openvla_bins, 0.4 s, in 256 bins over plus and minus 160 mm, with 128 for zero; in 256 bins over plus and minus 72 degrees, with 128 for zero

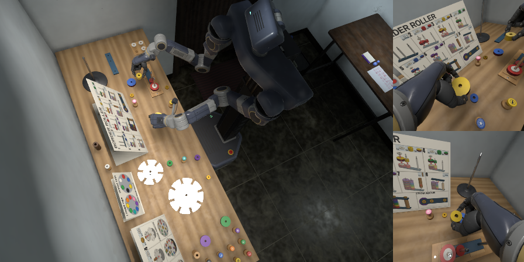R -333 -326 1401, -15 71 69, -99 -11 -10, 16, tips 15 26 124, 15 69 125, 7 45 64, -10 41 58, -22 41 52. L -214 -77 1347, -13 -8 99, 99 0 13, 33, tips 15 -14 124, 15 -79 125, 6 -45 63, -10 -43 56, -22 -42 51. Base. Camera 1393, 13 -35 -93

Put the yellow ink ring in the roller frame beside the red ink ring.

135 97 130 132 118 101 2 128 128 128 128 128 128 128 128 128 128 128 128 128 128 128 122 60 141 127 128 129 47 128 128 128 128 128 128 128 128 128 128 128 128 128 128 128 128 128 128
